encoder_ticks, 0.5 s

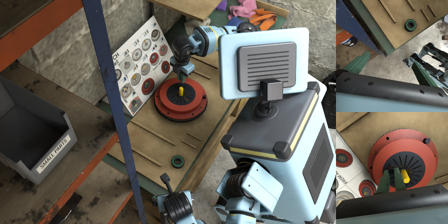R joints 140 25 -92 84 -76 97 -17, 560 -116 131, -1 0 -100, -97 22 1, 14. L joints 150 115 -79 138 119 -93 -15, 289 398 154, 33 -34 -88, -72 -70 0, 110. Torso joints 300. Base. Camera 89 724 1237, 31 -48 -82, -84 -55 0
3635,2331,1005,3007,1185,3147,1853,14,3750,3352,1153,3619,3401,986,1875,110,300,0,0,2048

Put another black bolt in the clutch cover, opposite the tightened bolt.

3617,2108,994,2678,1165,3147,1891,0,3751,3352,1153,3620,3402,986,1874,110,300,0,0,2048
